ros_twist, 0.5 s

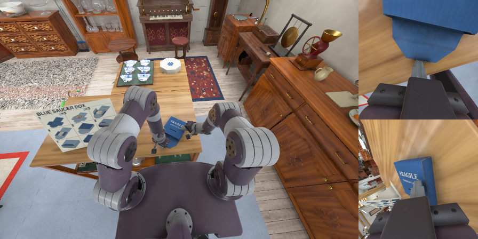R 442 -66 47, 43 58 -69, -40 -55 -73, 0. L 327 87 22, 0 0 -100, -54 -84 0, 0. Base. Camera 10 -6 815, 55 -4 -83, -8 -100 0

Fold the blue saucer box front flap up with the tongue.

right_twist: {linear: {x: 0.000, y: 0.000, z: 0.000}, angular: {x: 0.00, y: 0.00, z: 0.00}}
right_gripper: {position: 0.000}
left_twist: {linear: {x: 0.018, y: -0.010, z: -0.010}, angular: {x: 0.00, y: 0.00, z: 0.00}}
left_gripper: {position: 0.000}
cmd_vel: {linear: {x: 0.000, y: 0.000}, angular: {z: 0.000}}
